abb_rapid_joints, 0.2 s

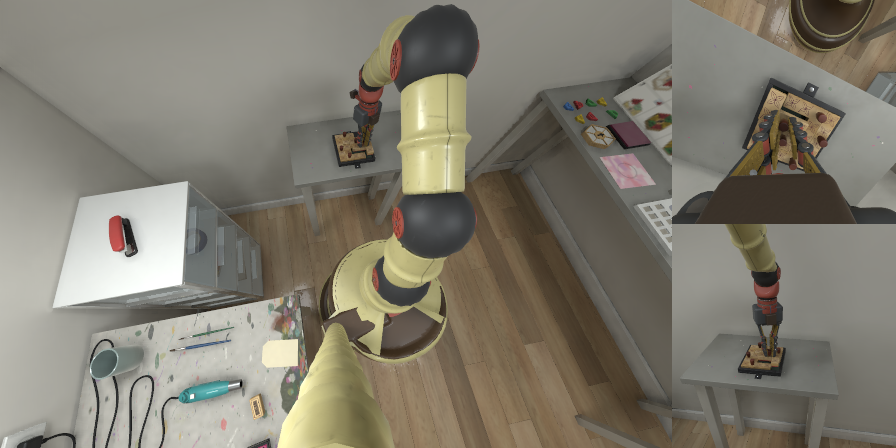R joints 19 14 36 84 0 46 146, 583 -187 75, -1 0 -100, -26 97 0, 13. Torso joints 152. Camera 29 167 818, 33 -14 -93, -39 -92 0
MoveAbsJ [18.8,14.3,35.9,83.6,0.2,46.3,146.2], vmax, fine, tool0;
g_MoveTo 13.3;
Set_torso [152.1];

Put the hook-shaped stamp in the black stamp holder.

MoveAbsJ [18.8,14.4,36.1,83.6,0.2,46.0,145.7], vmax, fine, tool0;
g_MoveTo 0.0;
